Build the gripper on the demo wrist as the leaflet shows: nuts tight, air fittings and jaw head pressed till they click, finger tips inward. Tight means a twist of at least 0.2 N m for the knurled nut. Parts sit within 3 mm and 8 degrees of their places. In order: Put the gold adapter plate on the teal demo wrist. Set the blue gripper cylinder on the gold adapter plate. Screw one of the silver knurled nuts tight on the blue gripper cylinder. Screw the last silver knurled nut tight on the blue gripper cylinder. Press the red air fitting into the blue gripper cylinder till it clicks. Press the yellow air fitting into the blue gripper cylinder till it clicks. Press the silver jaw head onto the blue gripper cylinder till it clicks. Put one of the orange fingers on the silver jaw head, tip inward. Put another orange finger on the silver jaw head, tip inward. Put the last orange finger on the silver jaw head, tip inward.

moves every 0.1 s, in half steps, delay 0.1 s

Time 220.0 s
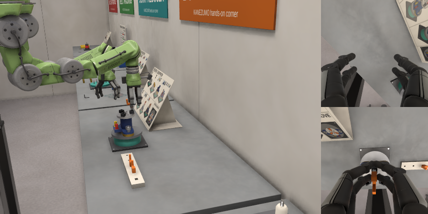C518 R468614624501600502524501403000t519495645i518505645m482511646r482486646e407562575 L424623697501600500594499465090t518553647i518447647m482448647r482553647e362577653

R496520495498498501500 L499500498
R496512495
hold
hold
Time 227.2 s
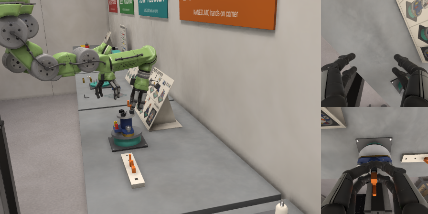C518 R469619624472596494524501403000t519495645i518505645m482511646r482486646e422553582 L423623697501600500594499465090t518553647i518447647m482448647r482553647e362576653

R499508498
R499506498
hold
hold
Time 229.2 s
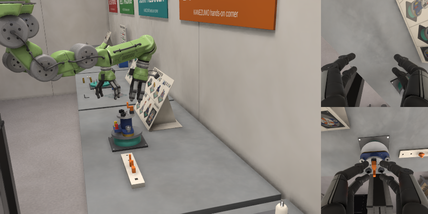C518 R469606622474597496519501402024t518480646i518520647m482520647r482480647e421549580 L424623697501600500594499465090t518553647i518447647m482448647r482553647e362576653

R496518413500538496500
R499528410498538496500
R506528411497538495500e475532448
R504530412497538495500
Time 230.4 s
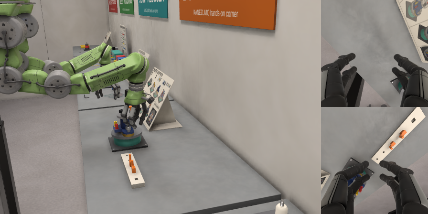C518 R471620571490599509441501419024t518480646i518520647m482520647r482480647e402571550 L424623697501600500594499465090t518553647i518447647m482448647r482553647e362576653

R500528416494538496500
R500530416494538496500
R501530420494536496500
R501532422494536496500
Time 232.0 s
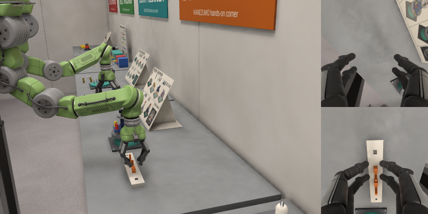C518 R473644533500600500403500474024t518480646i518520647m482520647r482480647e396586541 L424623697501600500594499465090t518553647i518447647m482448647r482553647e362576653

hold
R498498501
R496498502
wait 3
R496518500e502518499 L497504499
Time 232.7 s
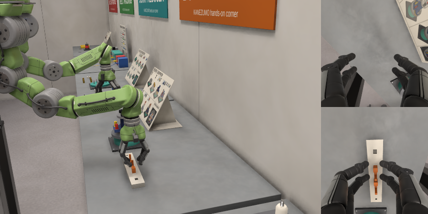C518 R472644534500600500403500474024t518480646i518520647m482520647r482480647e395586541 L424623697501600500594499465090t518553647i518447647m482448647r482553647e362576653

R493532499e497520499
R491536500
R496528500
R496530500
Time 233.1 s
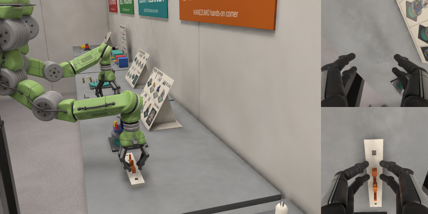C518 R472650534500600500403500474024t518480646i518520647m482520647r482480647e395589541 L424624697501600500594499465090t518553647i518447647m482448647r482553647e362577653

R497522499
R497512499
hold
hold
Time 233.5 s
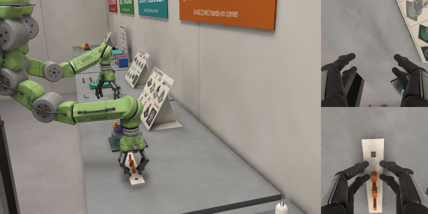C518 R471654534500600500403500474024t518480646i518520647m482520647r482480647e394590541 L424624697501600500594499465090t518553647i518447647m482448647r482553647e362577653

hold
hold
R497498499
R497496499
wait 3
R500498500t500504500i500495500m500495500r500505500
R501500502t500505500
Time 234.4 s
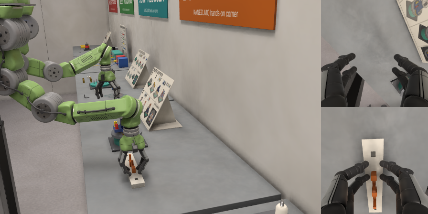C518 R471654533500600500403500474023t518480646i518520647m482520647r482480647e394590541 L424624697501600500594499465090t518553647i518447647m482448647r482553647e362577653

R501500502503500501500i500495500m500495500r500505500
Rt500505500i500495500m500495500r500505500
R499498498500500500500t500505500i500495500m500495500r500505500
Rt500505500i500495500m500495500r500506500
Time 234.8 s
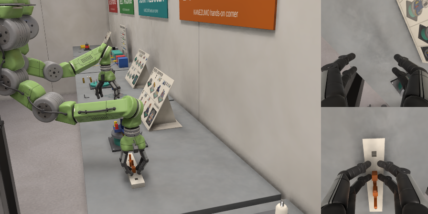C518 R472654534499600501403500474011t519486646i518514647m482514647r482486647e395590541 L424624697501600500594499465090t518553647i518447647m482448647r482553647e362577653

Rt500505500i500495500m500500499r500501500
Rt500505500i500495500m500500499r500500499
Rt500505500i500495500
R497498499t500500499i500498499m500497499r500504499
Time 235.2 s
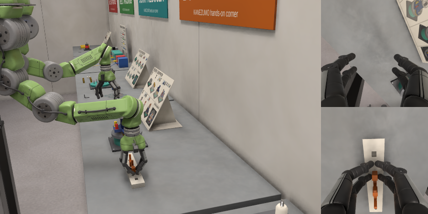C518 R472654534499600501403500474000t519493647i518508647m482515647r482486647e395590541 L423624697501600500594499465090t518553647i518447647m482448647r482553647e362577653

R497492499t500503498i500494497m500492497r500510497
R497484499t500507496i500487493m500485494r500517494
R497470499t500512494i500482490m500479491r500522490
R497454499500504500500
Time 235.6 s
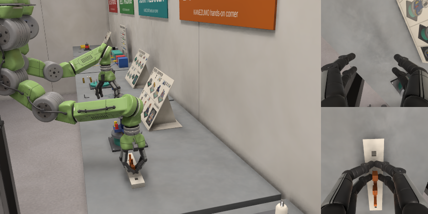C518 R472652534500600501403500474000t519494646i518505646m482514646r482489647e395589541 L424624697500600500594499465090t518553647i518447647m482448647r482553647e362577653

R497434504500522500500m500479491
R496418511500542500500
R488420530500554500500
R478430551501560502500
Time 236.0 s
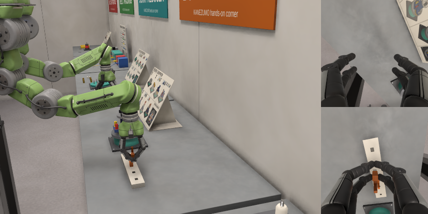C518 R471638535501600501400501493000t519494645i518505645m482513646r482489647e394586541 L424624697500600500594499465090t518553647i518447647m482448647r482553647e362577653

R469444570501560502500
R465456579501560502500
R460464583501560502500
R458466584501560502500
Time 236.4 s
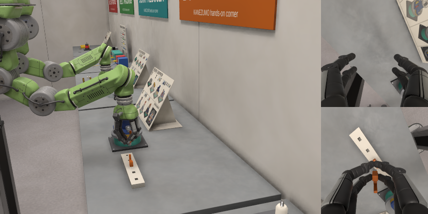C518 R465627549501600500406501535000t519494645i518505645m482513646r482489647e390585544 L423624697500600500594500465090t518553647i518447647m482448647r482553647e362577653

R459466586501560502500
R464466588501560502500
R469466588502560504500
R472466591501560502500
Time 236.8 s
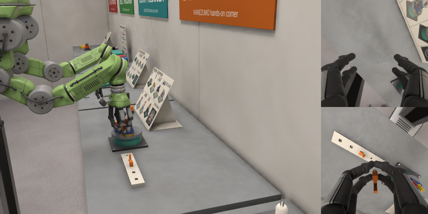C518 R457620567501600500430501571000t519494645i518505645m482513646r482489647e386584548 L423624697500600500594499465090t518553647i518447647m482448647r482553647e362577653

R472466591501560502500
R474466590503560501500
R478466588503560501500
R484466587503560501500
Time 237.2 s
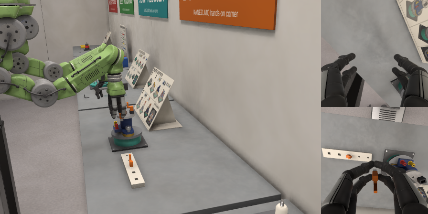C518 R451613586501600500466500594000t519494645i518505645m482513646r482489647e387579553 L424624697500600500594500465090t518553647i518447647m482448647r482553647e362577653

R487466588503560501500
R489464589503560501500
R491464588502560499500
R495464587502560499500
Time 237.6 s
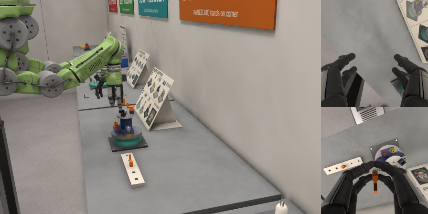C518 R448606604500600500508500600000t519494645i518505645m482513646r482489647e391572560 L423624697501600500594499465090t518553647i518447647m482448647r482553647e362577653

R495474591503558501500
R494486594503558501500
R496516580502558499500
R497544559502554499500
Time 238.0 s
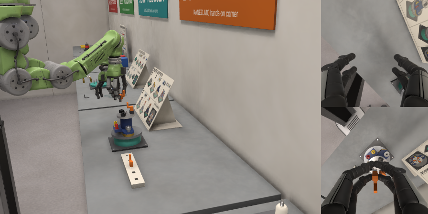C518 R447602624500600500549500587000t519494645i518505645m482513646r482489647e396567571 L423624697501600500594499465090t518553647i518447647m482448647r482553647e362577653

R499556531502542499500
R500550509504530498500
R498530496
R497510495502504499500
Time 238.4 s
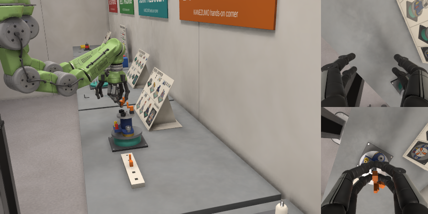C518 R447613630500600500571500571000t519494645i518505645m482513646r482489647e399576577 L424624697501600500594499465090t518553647i518447647m482448647r482553647e362577653

hold
hold
hold
hold
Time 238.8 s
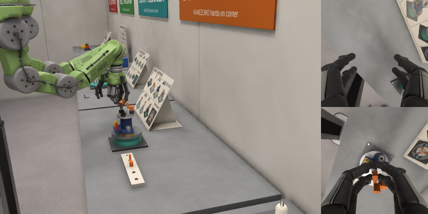C518 R447613630500600500571500570000t519494645i518505645m482513646r482489647e398578577 L423624697501600500594499465090t518553647i518447647m482448647r482553647e362577653

R501498497
R500498496
hold
hold
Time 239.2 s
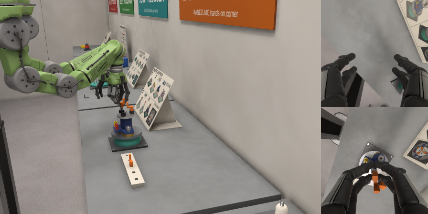C518 R448613630500600500571500571000t519494645i518505645m482513646r482489647e399578577 L423624697501600500594499465090t518553647i518447647m482448647r482553647e362577653

hold
R496498495499502498500
R494498492498504496500
hold
hold
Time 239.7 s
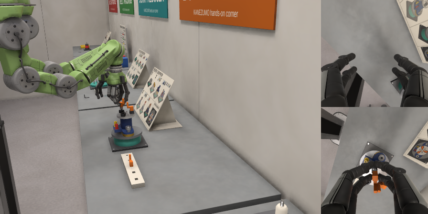C518 R447613629501600500572499570000t519494645i518505645m482513646r482489647e398578576 L423624697501600500594499465090t518553647i518447647m482448647r482553647e362577653

hold
R500510496
R502520495497498499500e501506502
R503516496
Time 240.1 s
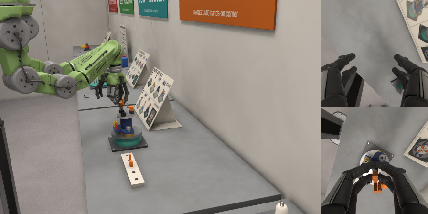C518 R447614629502600500572499569000t519494645i518505645m482513646r482489647e398579576 L423624697501600500594499465090t518553647i518447647m482448647r482553647e362577653

hold
R498498496
hold
hold
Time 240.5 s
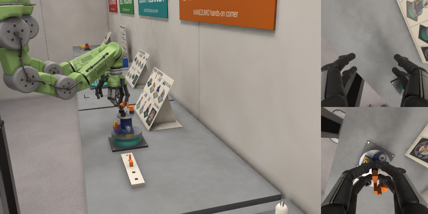C518 R447616629502600498571500570000t519494645i518505645m482513646r482489647e397579576 L423624697501600500594499465090t518553647i518447647m482448647r482553647e362577653

R499502498
R497506499
R496508497
R498508496
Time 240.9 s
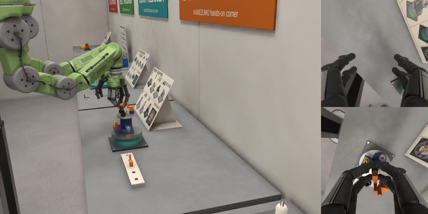C518 R447617629502600498572500570000t519494645i518505645m482513646r482489647e397580576 L423624697501600500594499465090t518553647i518447647m482448647r482553647e362577653

R498504496
hold
hold
hold
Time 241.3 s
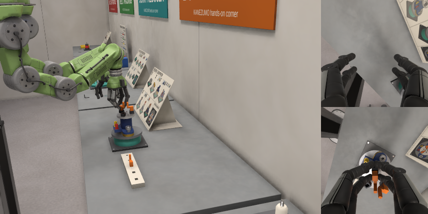C518 R447618629502600498572499570000t519494645i518505645m482513646r482489647e397581576 L423624697501600500594499465090t518553647i518447647m482448647r482553647e362577653

Rt500509496i500486493m500482492r500518492
Rt500500498i500498497m500492496r500508496
Rt500490500i500510500m500503499r500496499
Rt500486501i500515501m500507500r500491500
Rm500507501r500491500
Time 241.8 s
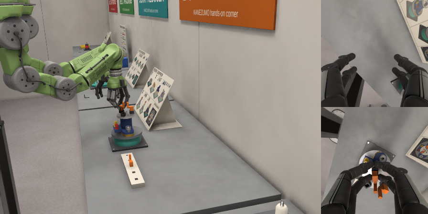C518 R447618629502600498571500570004t518489645i518509644m482515646r482487646e397581576 L423624697501600500594499465090t518553647i518447647m482448647r482553647e362577653

Ri500508502
Rm500502501
Rr500500501
R497486499r500501500
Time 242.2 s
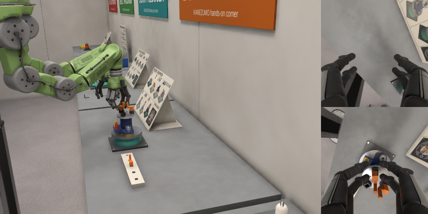C518 R447618629502600498572500570024t518480646i518520647m482521647r482479646e397581576 L423624697501600500594499465090t518553647i518447647m482448647r482553647e362577653

R499466498r500501500
R499444498501494502500
R499428494501482502500
R502432477500466500500
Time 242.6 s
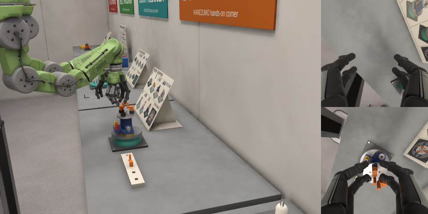C518 R447610629502600499569500572024t518480646i518520647m482521647r482480646e398577576 L423624697501600500594499465090t518553647i518447647m482448647r482553647e362577653

R509454454500452500500
R513484434500442500500
R514508422500440500500
R515522420498440501500
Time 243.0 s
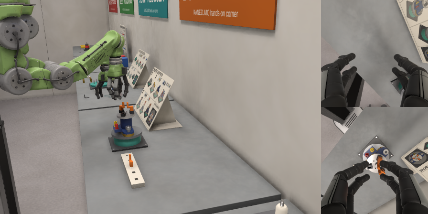C518 R450603619502600500540499592024t518480646i518520647m482521647r482480646e397568571 L423624697501600500594499465090t518553647i518447647m482448647r482553647e362577653

R515526420498440501500
R516530422498438501500
R517532423498438501500
R517534425500438500500
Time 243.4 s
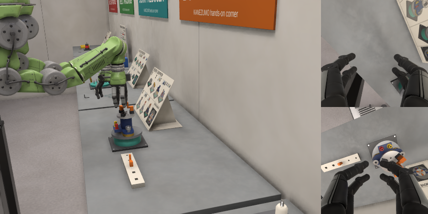C518 R454608603502600501497499600024t518480646i518520647m482521647r482480646e393570562 L423624697501600500594499465090t518553647i518447647m482448647r482553647e362577653

R517532425500440500500
R517532423498440501500
R517530425497440499500
R517528425499438498500
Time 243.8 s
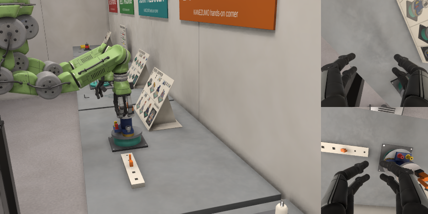C518 R458615588500600501455499589024t518480646i518520647m482521647r482480646e391572555 L423624697501600500594499465090t518553647i518447647m482448647r482553647e362577653

R517528425500438500500
R517528423498440501500
R516530422497440499500
R516530422499438498500
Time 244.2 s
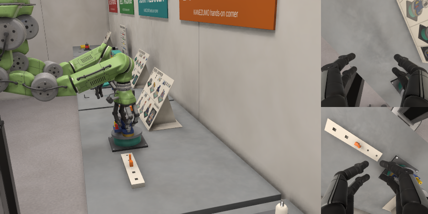C518 R462622572500600501421499561024t518480646i518520647m482521647r482480646e390573550 L423624697501600500594499465090t518553647i518447647m482448647r482553647e362577653

R517530423499438498500
R516530426499440498500
R512532428499440498500
R507542437497438499500
